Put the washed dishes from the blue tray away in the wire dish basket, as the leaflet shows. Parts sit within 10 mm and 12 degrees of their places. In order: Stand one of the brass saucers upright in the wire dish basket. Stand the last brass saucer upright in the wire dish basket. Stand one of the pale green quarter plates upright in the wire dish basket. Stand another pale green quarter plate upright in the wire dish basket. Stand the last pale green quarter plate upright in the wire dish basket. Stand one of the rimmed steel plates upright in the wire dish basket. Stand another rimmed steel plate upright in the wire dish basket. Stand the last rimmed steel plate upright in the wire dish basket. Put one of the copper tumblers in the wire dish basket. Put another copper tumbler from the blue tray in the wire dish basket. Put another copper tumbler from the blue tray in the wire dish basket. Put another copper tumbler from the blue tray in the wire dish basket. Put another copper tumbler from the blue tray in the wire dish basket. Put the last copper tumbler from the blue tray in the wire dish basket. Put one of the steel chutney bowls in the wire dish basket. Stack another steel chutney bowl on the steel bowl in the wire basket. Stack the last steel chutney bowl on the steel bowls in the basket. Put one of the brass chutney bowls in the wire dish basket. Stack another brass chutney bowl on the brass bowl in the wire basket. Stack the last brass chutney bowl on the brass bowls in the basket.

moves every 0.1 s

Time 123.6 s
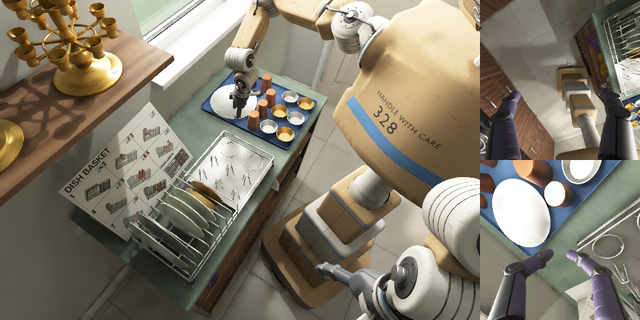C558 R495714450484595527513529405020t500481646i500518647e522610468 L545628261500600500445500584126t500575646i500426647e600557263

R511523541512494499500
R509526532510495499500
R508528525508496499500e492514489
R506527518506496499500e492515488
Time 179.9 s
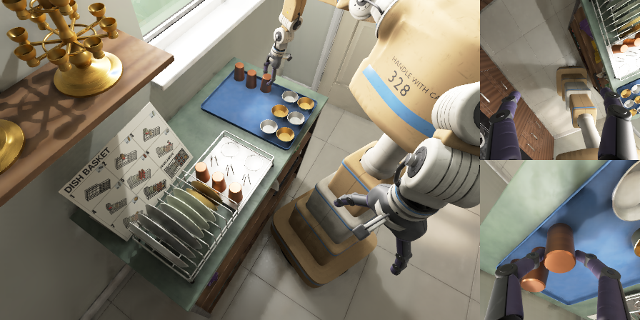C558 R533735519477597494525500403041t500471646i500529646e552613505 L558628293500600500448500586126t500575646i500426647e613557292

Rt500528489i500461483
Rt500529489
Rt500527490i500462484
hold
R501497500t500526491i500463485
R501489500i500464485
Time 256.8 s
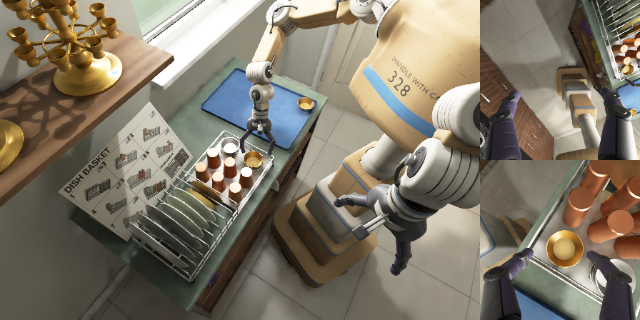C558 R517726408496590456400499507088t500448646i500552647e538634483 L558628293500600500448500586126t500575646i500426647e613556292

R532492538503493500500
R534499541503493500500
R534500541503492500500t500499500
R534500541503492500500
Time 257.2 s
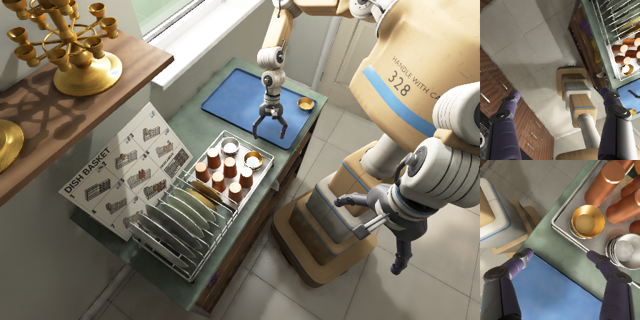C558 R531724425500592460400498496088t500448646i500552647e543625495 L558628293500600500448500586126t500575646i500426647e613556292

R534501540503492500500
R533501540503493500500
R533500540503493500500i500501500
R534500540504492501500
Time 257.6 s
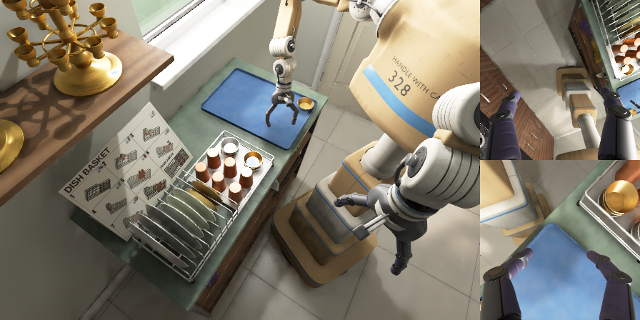C558 R545725443504593464401499485088t500447646i500552647e548615502 L558628293500600500448500586126t500575646i500426647e613557292

R534501541504492501500
R534501540503493500500
R534500541503493500500t500499500
R533500540503493501500
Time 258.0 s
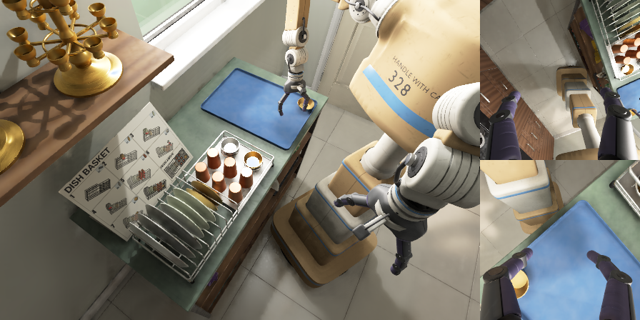C558 R559726461507595470404499474089t500447646i500553647e551608506 L558628293500600500448500586126t500575646i500426647e613557292

R533501541503493501500
R533501540503493501500
R533501539504493501500
R528503534503494501500
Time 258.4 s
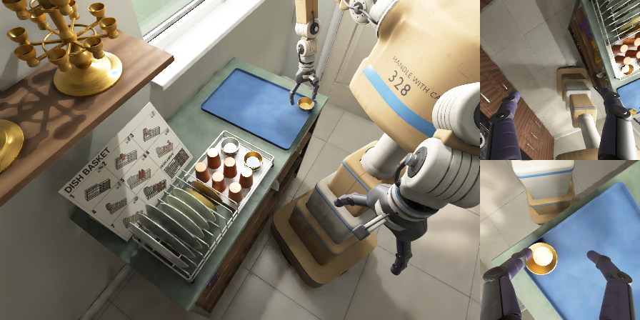C558 R573727478509597475407499464090t500446646i500553647e553606507 L558628293500600500448500586126t500575646i500426647e613557292

R523506527502495500500
R514509515502497500500
R507510505
R503506501
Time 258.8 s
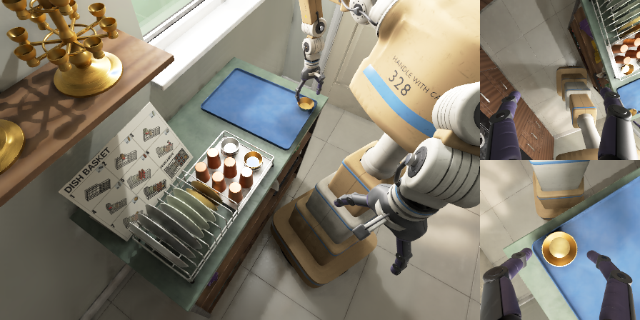C558 R579731486510597478409500459090t500446646i500553647e555610507 L558628293500600500448500586126t500575646i500426647e613557292

hold
hold
R501507500
R501517500
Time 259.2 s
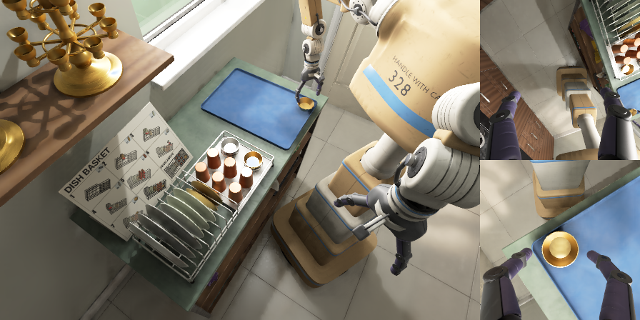C558 R579733486510597478409500459090t500446646i500553647e555612507 L558628293500600500448500586126t500575646i500426647e613557292

R501522500
R501521500500499500500e501521495
R501517500
R500511500500500500500
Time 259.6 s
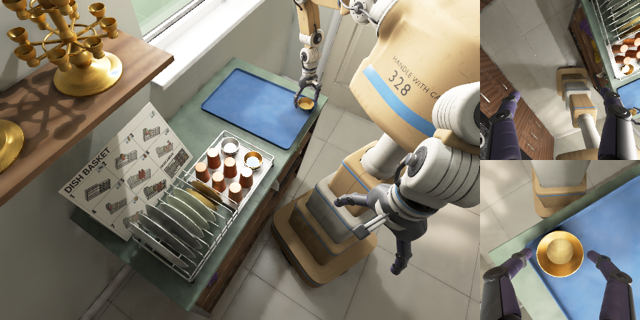C558 R579742486510597478409500458090t500446646i500553647e556621506 L558628293500600500448500586126t500575646i500426647e613557292

hold
hold
hold
Rt500507500i500494500
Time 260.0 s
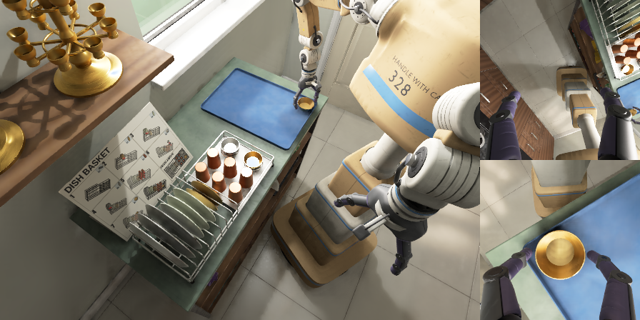C558 R579744487510597478409500459090t500446646i500553647e556622505 L558628293500600500448500586126t500575646i500426647e613557292

Rt500513500i500488500
R501499500i500488500
Ri500495500
Rt500494500
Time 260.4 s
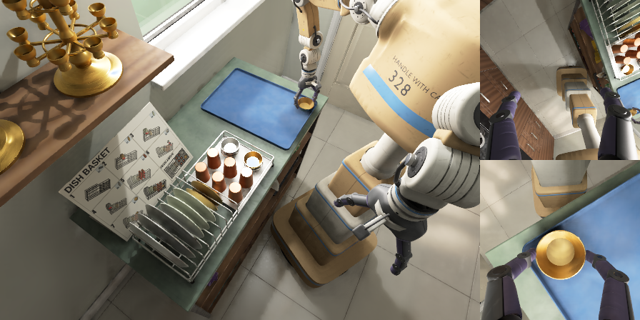C558 R579744487510597478409500458072t500456646i500545647e556622505 L558628293500600500448500586126t500575646i500426647e613557292

Rt500497500i500493500
hold
Rt500504500i500491500
Rt500506500
Ri500493499
hold
R502497499
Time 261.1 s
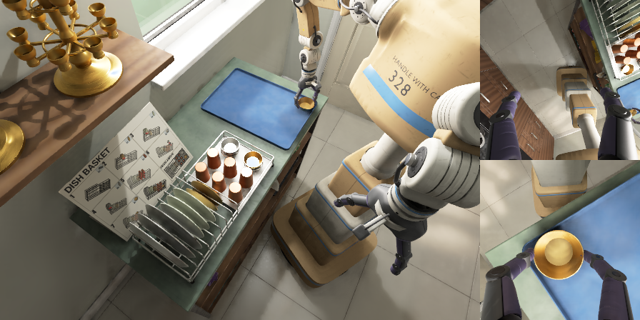C558 R579744487510597478409500458071t500453646i500541647e556622505 L558628293500600500448500586126t500575646i500426647e613557292

R501489499
R499479498
R494471490500501500500
R487468480500503500500
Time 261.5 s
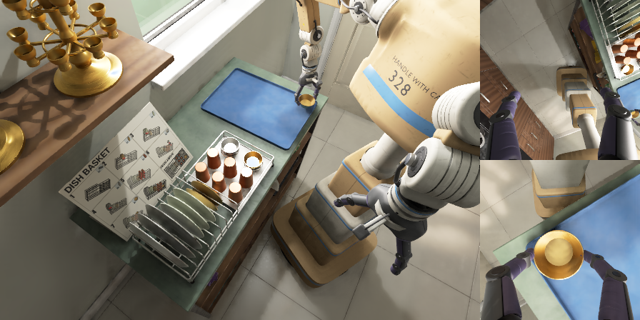C558 R578736485510597478409500459071t500453646i500541647e555615506 L558628293500600500448500586126t500575646i500426647e613557292

R479475470500504500500
R473485463499504500500
R469491459499505500500
R469492459500505500500
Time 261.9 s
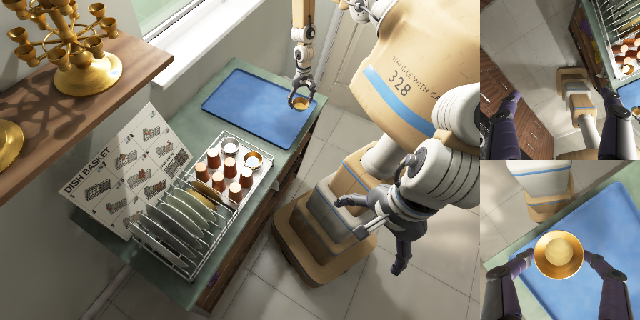C558 R566729470508597477406500465071t500453646i500541647e552608506 L558628293500600500448500586126t500575646i500426647e613557292

R469492458500505500500
R469492458500505500500
R469493457500505500500
R469493458500505500500
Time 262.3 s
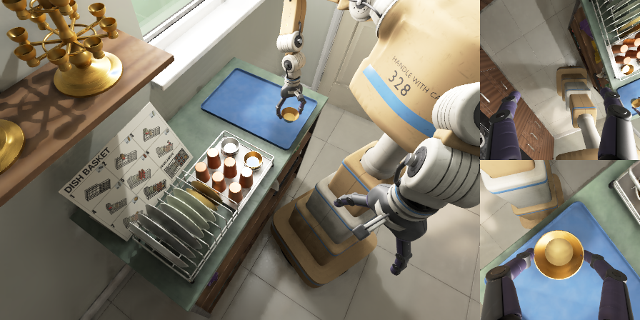C558 R552726452507597477404500472071t500453646i500541647e549614503 L558628293500600500448500586126t500575646i500426647e613557292

R469493459500505500500
R468492458500505500500
R469492458500505500500
R470492459501505500500e479520471
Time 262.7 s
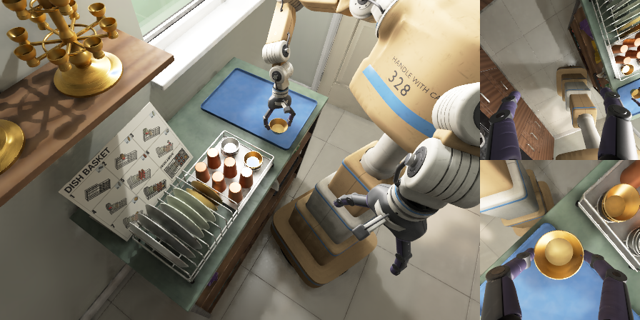C558 R537723434505597476402500480071t500453646i500541647e543623495 L558628293500600500448500586126t500575646i500426647e613557292

R469492458501505500500
R470493458500504501500
R470493458500504501500
R471493460500505500500
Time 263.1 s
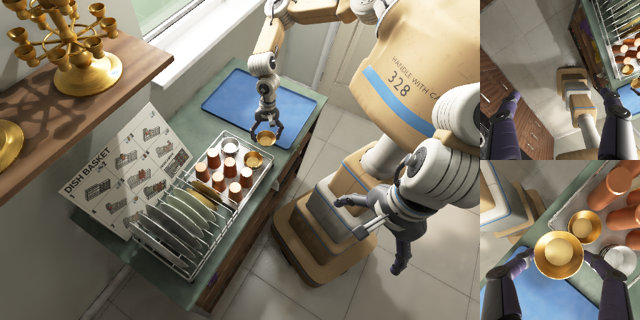C558 R523721416503597476401500487071t500453646i500541647e534631480 L558628293500600500448500586126t500575646i500426647e613556292

R475495465500505500500
R479499471501504501500
R488505484
R496509493
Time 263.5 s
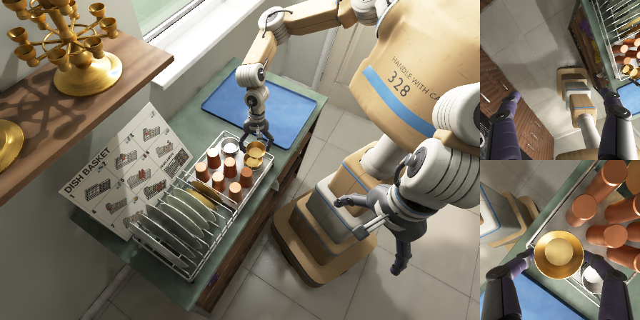C558 R514721404502597476400501492071t500453646i500541647e529634468 L558628293500600500448500586126t500575646i500426647e613556292

R501506499
hold
hold
hold
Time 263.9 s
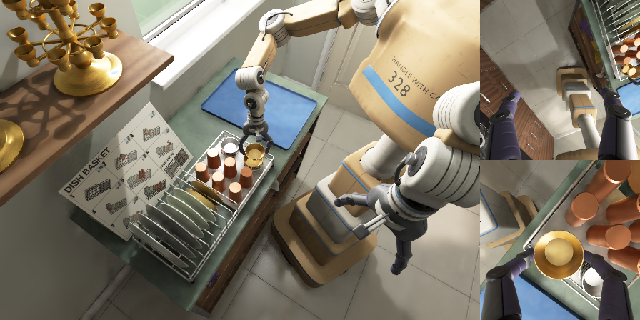C558 R514723403502597476400500492071t500453646i500541647e530635467 L558628293500600500448500586126t500575646i500426647e613556292

R498507500
R496515501
R497519501
R500518501
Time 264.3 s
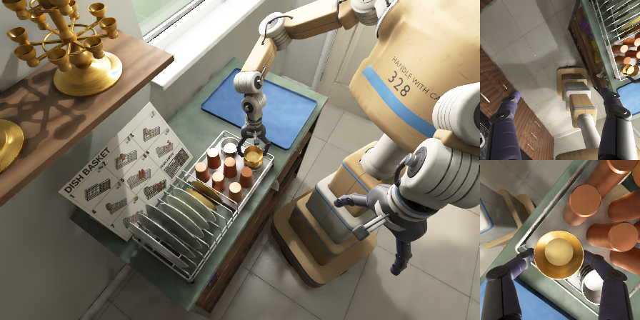C558 R512729404502597476400500492071t500453646i500541647e530638465 L558628293500600500448500586126t500575646i500426647e613556292

R502513500
R502507499t500504500i500495500
Rt500501500i500498500
R502499500t500499500i500501500
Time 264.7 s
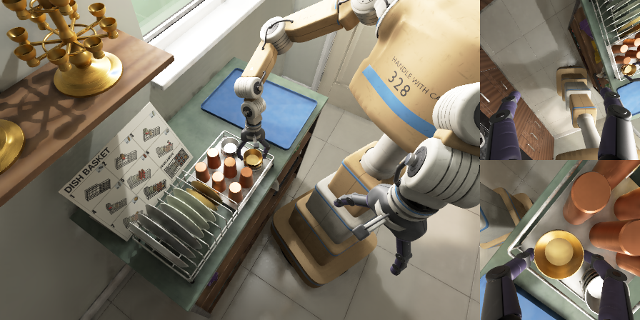C558 R512734404502597476400500492072t500453646i500541647e531640464 L558628293500600500448500586126t500575646i500426647e613556292

Rt500497500i500502500
Rt500498500
hold
Rt500495500i500508500
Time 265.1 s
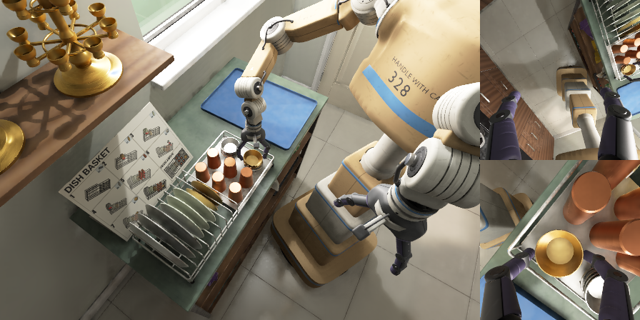C558 R512734404502597476400500492076t500450646i500543647e531640464 L558628293500600500448500586126t500575646i500426647e613556292

Ri500509500
Rt500498500i500507500
Rt500501500
hold
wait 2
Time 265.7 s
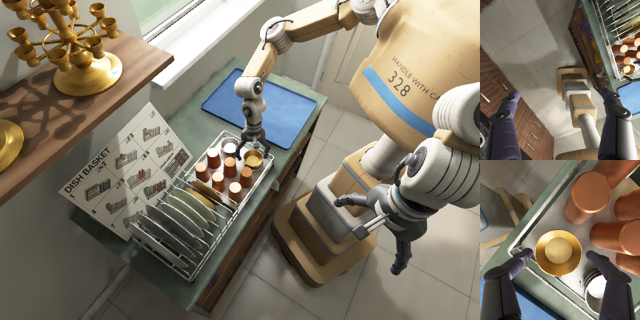C558 R512734404502597476400500492087t500448646i500551647e531640464 L558628293500600500448500586126t500575646i500426647e613556292

R502489500
R502477500
R502465500e492482508
R503458502t500497500i500503500
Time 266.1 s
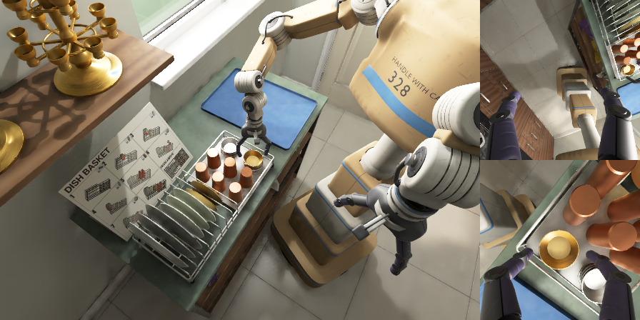C558 R512725404501597476400499492087t500448646i500551647e530636467 L558628293500600500448500586126t500575646i500426647e613556292

R508453506
R514451511500500499500t500495500i500506500
R521456519t500494500i500507500
R527463525t500496500i500505500
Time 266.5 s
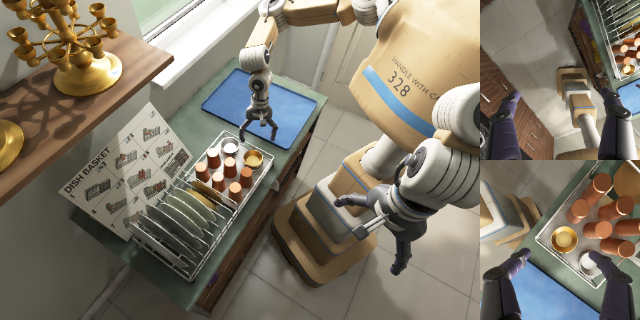C558 R517706409501597476400499492098t500442646i500557647e529626476 L558628293500600500448500586126t500575646i500426647e613556292

R532470529t500489500i500511500
R535474531t500496500i500504500
R532479529t500489500i500511500
R527483524t500497499i500504499
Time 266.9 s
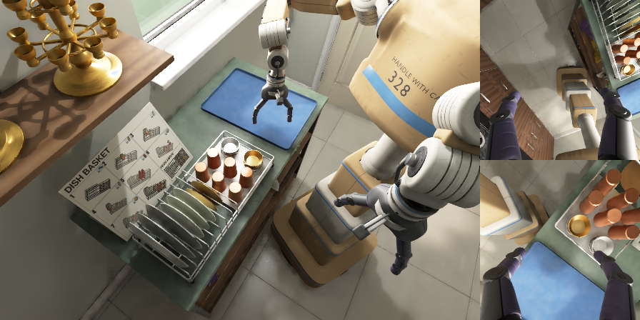C558 R530695422501597476400499492115t500434647i500565647e535617490 L558628293500600500448500586126t500575646i500426647e613557292

R521488517t500493500i500509500
R514492510t500495500
R507495505t500496500i500504500
hold
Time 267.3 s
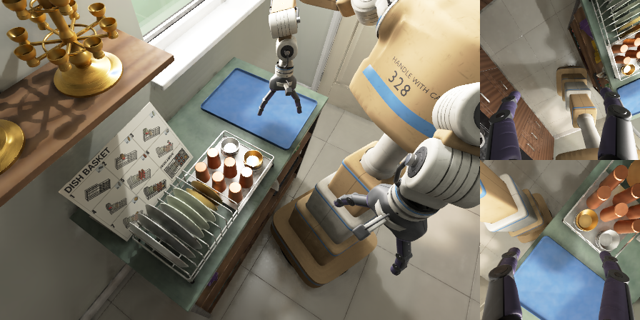C558 R536691427502597476400500492126t500425646i500575647e539612495 L558628293500600500448500586126t500575646i500426647e613557292

hold
hold
hold
hold
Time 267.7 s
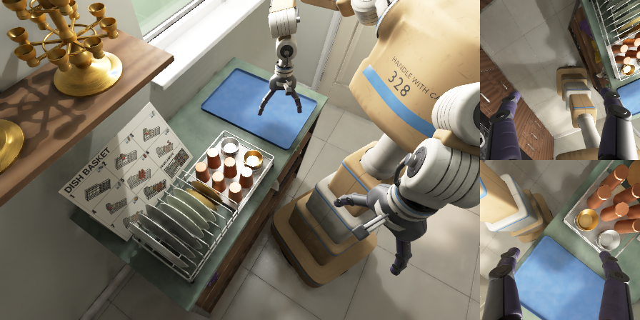C558 R536691427502597476400500492126t500426646i500574647e539612495 L558628293500600500448500586126t500575646i500426647e613557292

hold
hold
hold
hold
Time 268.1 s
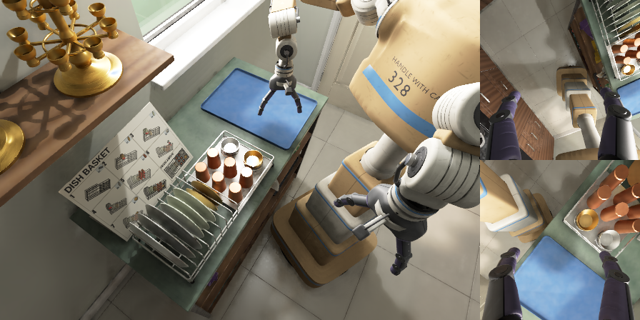C558 R536691427502597476400500492126t500426646i500574647e539612495 L558628293500600500448500586126t500575646i500426647e613557292

done
